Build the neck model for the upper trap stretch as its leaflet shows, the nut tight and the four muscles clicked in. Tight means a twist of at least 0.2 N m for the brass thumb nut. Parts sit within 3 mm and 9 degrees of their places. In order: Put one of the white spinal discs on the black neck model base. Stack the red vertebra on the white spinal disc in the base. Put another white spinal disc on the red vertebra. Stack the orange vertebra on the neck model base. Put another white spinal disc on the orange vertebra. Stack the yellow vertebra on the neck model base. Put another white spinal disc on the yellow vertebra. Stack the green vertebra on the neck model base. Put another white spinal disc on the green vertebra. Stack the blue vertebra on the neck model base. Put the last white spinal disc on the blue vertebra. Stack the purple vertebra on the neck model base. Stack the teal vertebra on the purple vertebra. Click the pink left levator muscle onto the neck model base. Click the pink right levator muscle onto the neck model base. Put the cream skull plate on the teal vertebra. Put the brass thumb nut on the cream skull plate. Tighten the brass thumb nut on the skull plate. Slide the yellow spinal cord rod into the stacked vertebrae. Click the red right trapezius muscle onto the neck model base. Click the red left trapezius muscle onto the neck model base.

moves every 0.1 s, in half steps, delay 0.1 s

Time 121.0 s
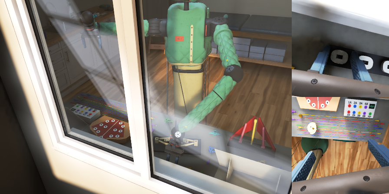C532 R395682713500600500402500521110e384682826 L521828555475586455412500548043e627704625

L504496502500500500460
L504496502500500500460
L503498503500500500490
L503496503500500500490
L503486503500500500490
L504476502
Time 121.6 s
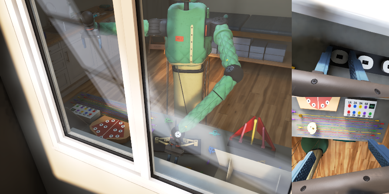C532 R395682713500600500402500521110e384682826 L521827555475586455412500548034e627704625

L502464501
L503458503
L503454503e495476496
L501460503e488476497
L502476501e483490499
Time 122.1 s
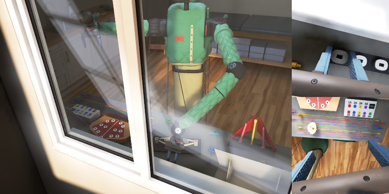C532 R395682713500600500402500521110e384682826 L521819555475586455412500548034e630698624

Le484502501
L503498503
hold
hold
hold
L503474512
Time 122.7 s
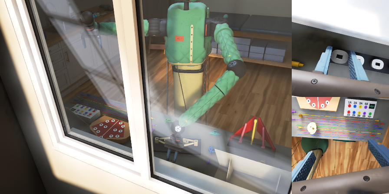C532 R395682712500600500402500521110e384681826 L521816555475586455412500548034e630696623

L504452526
L510428540502496501500
L520414553504490502500
L524402564504484502500
L525404571503478499500
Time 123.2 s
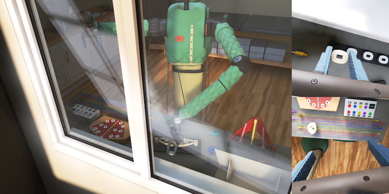C532 R395682712500600500402500521110e384682826 L522806561475586455411499546034e638687622

L523406574502474496500e516444499
L521412578502474496500e505446498
Re497490492 L521414578501474498500e508450502
L523412579498476499500
L523426574498484499500
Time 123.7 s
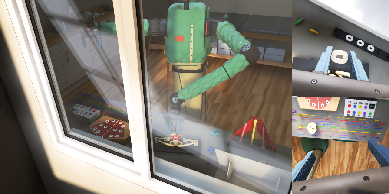C532 R395682713500600500402500521110e384681826 L528782579486586452404499528034e647671623

L519440564
L512466545500498500500
L508488530500498500500
L504500515
hold
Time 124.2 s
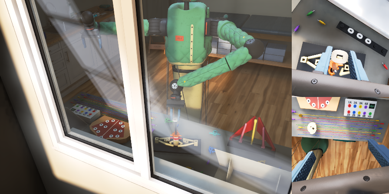C532 R395682713500600500402500521110e384681826 L532767595490586449402500518034e651664624

hold
hold
hold
hold
L506498516
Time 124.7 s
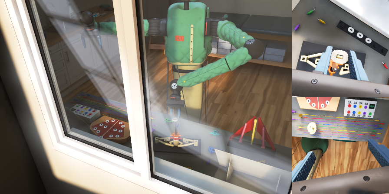C532 R395682712500600500402500521110e384681826 L532768596491586450402500518034e651664624

L507500528
L509500528
L508498521500498500500
L505498518
L505500518
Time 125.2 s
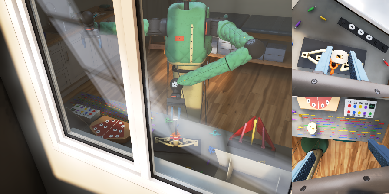C532 R395682713500600500402500521110e384681826 L533768601491586449402500518034e652665624

L506502516e487502499
L506506511
L503508508
L503510503
L504516502
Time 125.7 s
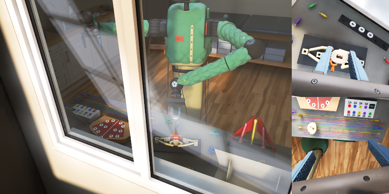C532 R395682712500600500402500521110e384682826 L533770604491586449401500517034e651665624

L504518502
L503520503
L503522503
L502526501
L502530501
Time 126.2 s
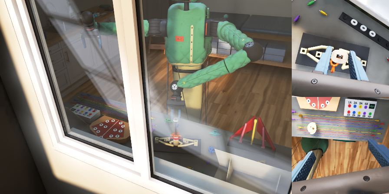C532 R395682713500600500402500521110e384682826 L533775604491586450401500517034e650669623

L502540501
L503552503
L501566503e475546497
L504578502e468554498
L502572501
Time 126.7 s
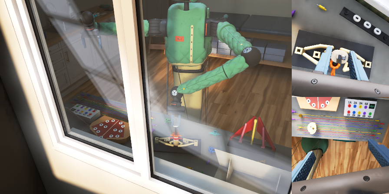C532 R395682713500600500402500521110e384682826 L533788604491586450401500517034e648677623

L502558501
L504542502
L504528502
hold
L501502503
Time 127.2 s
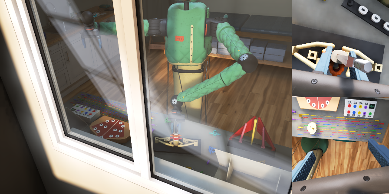C532 R395682713500600500402500521110e384681826 L533803604491586450401500517034e645687623

hold
hold
L504496502500500500514
L504496502500500500509
hold
L502498501
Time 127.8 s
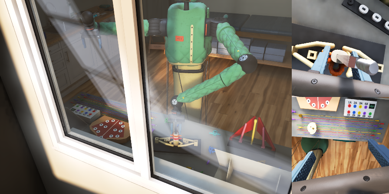C532 R395682713500600500402500521110e384681826 L533803604491586450401500517044e645687623

L501496503
L502482510
L507466519
L515460534
L527464546499498502500
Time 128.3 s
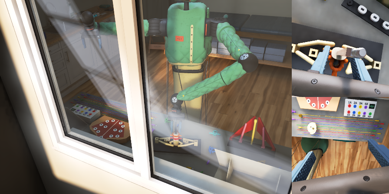C532 R395682712500600500402500521110e384681826 L534800606491586449401500517043e646685623

L548468549499490506500
L572472544499482511540e559498510
L596480531501472516540
L614486515504462520540
L628496499511452518528
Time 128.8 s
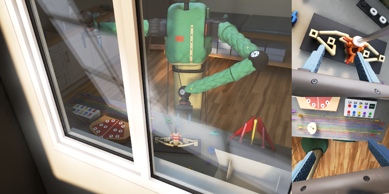C532 R395682713500600500402500521110e384682826 L551792617491585448400491501073e662683626

L628504489517448516500
L630512476520442514500e605512544
L622518464523440513500e588510543
L610522452522438510500e566508535
L604526447522436506500e551510528
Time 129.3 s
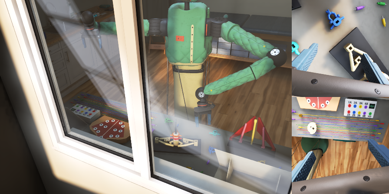C532 R395682713500600500402500521110e384681826 L584795611502592462415482451090e693687637

L596524441521438503500e529508518
L592520439520438500500
L594514435519434498500
L593510437519434493500
L591506436516436490500
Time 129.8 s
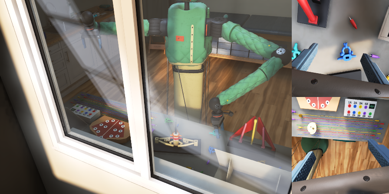C532 R395682712500600500402500521110e384681826 L608801594518597485457494410090e703689644

L589502435515436487500e481508489
L588500433512436484500e471504482
L590500429511438481500e464510479
L593506426511438476500e454522476
L592514425510440474500e437528469
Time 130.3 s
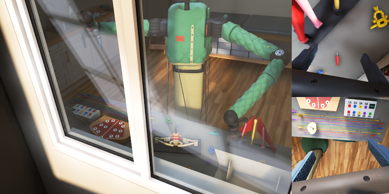C532 R395682713500600500402500521110e384682826 L629803578531595510509507401090e701691642

L590528420504442473500e424538465
L582540421500450476500e415550465
L575544424496458480500
L560542437493472486500
L544536457493486492500
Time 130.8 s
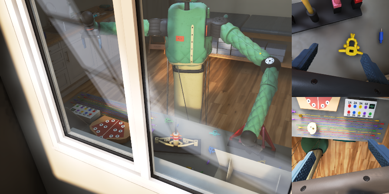C532 R395682712500600500402500521110e384682826 L653812556539586532559503419090e686700636

L528528478
L515516491
L504506500498502499500
hold
hold
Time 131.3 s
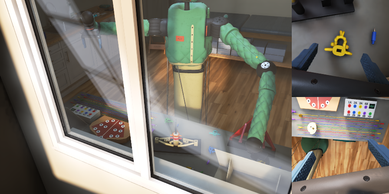C532 R395682713500600500402500521110e384682827 L658817551540586532562500422090e680706635

L502498501
hold
L503508503
L506528505500498500500
L510544507
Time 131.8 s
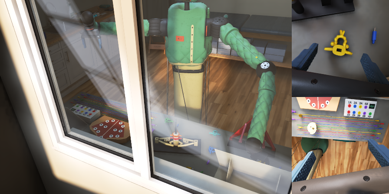C532 R395682713500600500402500521110e384682826 L658819551540586532562500421090e679706635

L510548507500498500500
L510544507e460536497
L508532506
L506516505
L504506506
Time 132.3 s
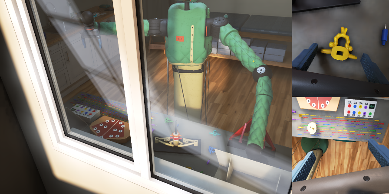C532 R395682712500600500402500521110e384682826 L660830552540586533563500422090e675713635

hold
hold
L502496501500500500460
L502498501500500500460
L502498501500500500460
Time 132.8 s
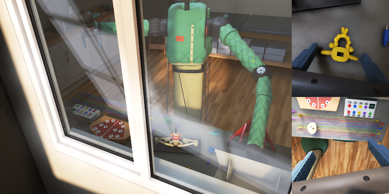C532 R395682713500600500402500521110e384682826 L660830552540586532563500422090e675714635

L501498503500500500460
L501496503500500500490
L503488503500500500490
L504476502499500502490
L502462501
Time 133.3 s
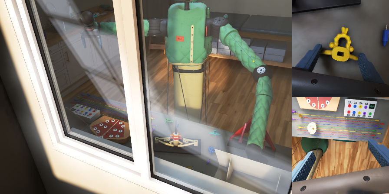C532 R395682712500600500402500521110e384682826 L660829552540586533563500422075e675714635

L502456501
L503456503
L503460503
L501476503
hold
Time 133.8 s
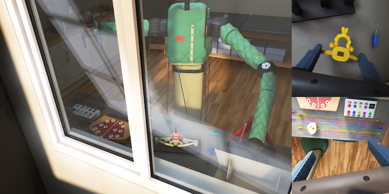C532 R395682713500600500402500521110e384682827 L660819552540586532563500422075e681707636

hold
hold
L486480511e486492491
L466462522
L439446538501500498500
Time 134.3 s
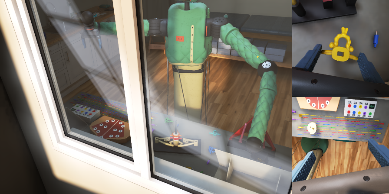C532 R395682712500600500402500521110e384682826 L657817553540586532563500422075e682706636

L419446557
L405440562503498499500e492472490
L404440559504498502500e487474490
L396436558507496508500e480480486
L396440558511490514500e484490492
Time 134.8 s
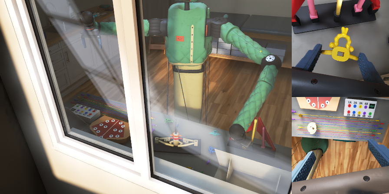C532 R395682713500600500402500521110e384682827 L635802567540585533563501422075e685696635

L393438556513480519500e482498492
L390438557514472522500e482500492
L387438558515468520500
L387440558512466517500
L387444560508468506500
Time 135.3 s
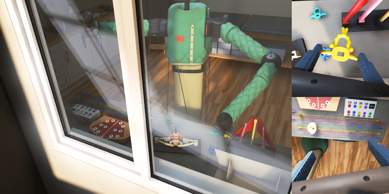C532 R395682712500600500402500521110e384682826 L609788580521586547574517436075e685693634

L389448559503470495500e457494483
L392452558499472488500e448488478
L393454556495472487500e441484475
L393458556495472487500e437486475
L390458557495474487500
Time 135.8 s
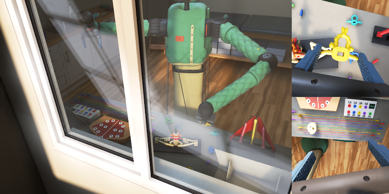C532 R395682713500600500402500521110e384682826 L577774597511585551591512460075e677691631

L393462554497476488500
L388462552497476488500e410494476
L394470544496480489500e411492479
L409482535497484492500e414500482
L437500522e431514488
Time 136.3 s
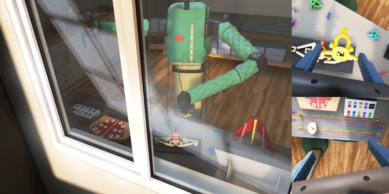C532 R395682712500600500402500521110e384681826 L548766609510586550598500479075e660686625

L458506509e451510493
L485508504e467514496
L497502503e477510498
L504496502
hold
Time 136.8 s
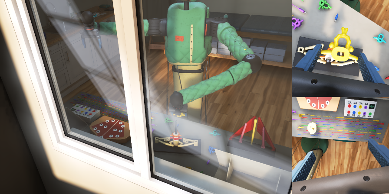C532 R395682712500600500402500521110e384681826 L540767611510586551598500481075e651688624

hold
hold
L495498497
L492498494
L490498493
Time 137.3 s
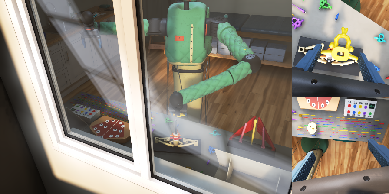C532 R395682713500600500402500521110e384681827 L540768611510586550598500481075e651688624

L490496493
L488496492
L488496492
L490498493
L490500493
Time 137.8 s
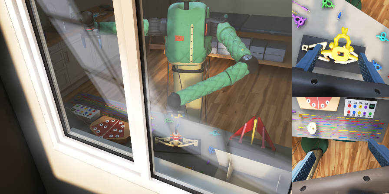C532 R395682713500600500402500521110e384681826 L536767608510586550598500481075e647688623

L493504497
L496510498
L500512500
L502514501
L504518502
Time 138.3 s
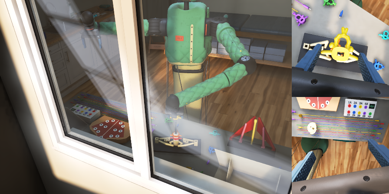C532 R395682712500600500402500521110e384681826 L534770607510586550598500481075e644690623

L503524503
L503526503
L502526501e474518499
L502534501e476518500
L502544501
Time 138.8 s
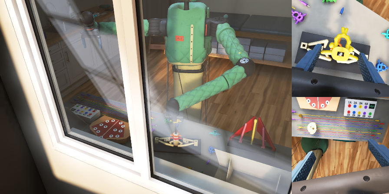C532 R395682713500600500402500521110e384681826 L534777607510586551598500481075e643693624

L502560501
L504574502
L502576501e470544508
L502566501
L502548501
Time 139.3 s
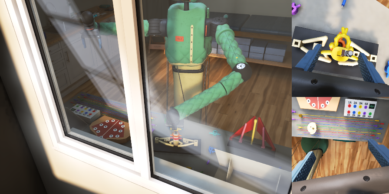C532 R395682712500600500402500521110e384682826 L534795607510586551598500481075e639702625

L504530502
L504512502
hold
L502498501
hold
L502498501500500500515
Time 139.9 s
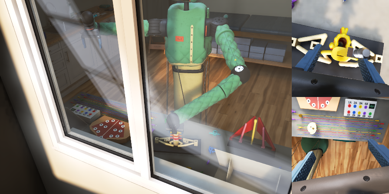C532 R395682713500600500402500521110e384682826 L534801607510586550598500481075e638707626

hold
hold
hold
L502492501
L499474493
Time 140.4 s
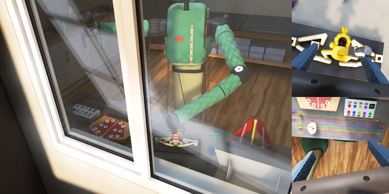C532 R395682712500600500402500521110e384682826 L534801607510586551598500481090e637707626

L492454483499502502500
L477448478495514511500e468478494
L463456481491530520460e460480495
L456470486487546527460e461488498
L457484489484554530460e467498500
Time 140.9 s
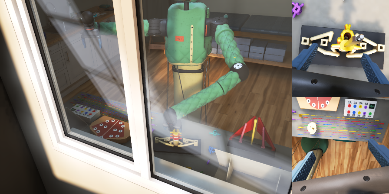C532 R395682713500600500402500521110e384682826 L528791602508589545594508467090e635701625

L461496493481558531500e467506500
L463504494481560531474e471508502
L468510494483560527500e472508503
L469512490482562525500
L470514488478564523500
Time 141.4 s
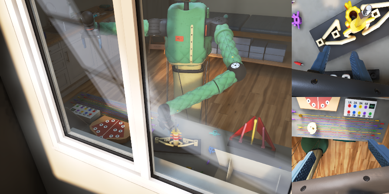C532 R395682713500600500402500521110e384682826 L517792599504596528559520422043e631701624

L473516487479562521500
L475516486480564519500e471508502
L477516487479564517500e475504502
L478514485478564514500e475502502
L479516488477564511500
